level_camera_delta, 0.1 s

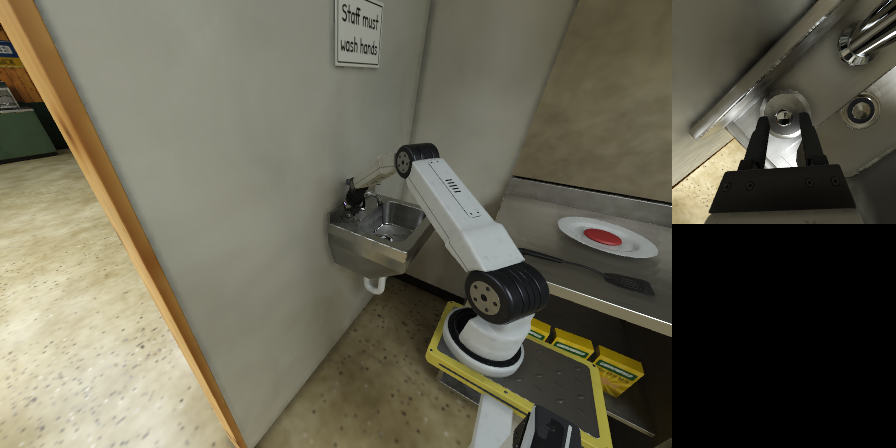R 57 505 928, -15 89 43, 95 0 32, 34. Camera 660, 0 51 86, 100 0 0

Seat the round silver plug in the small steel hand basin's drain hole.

R499506503500500500499
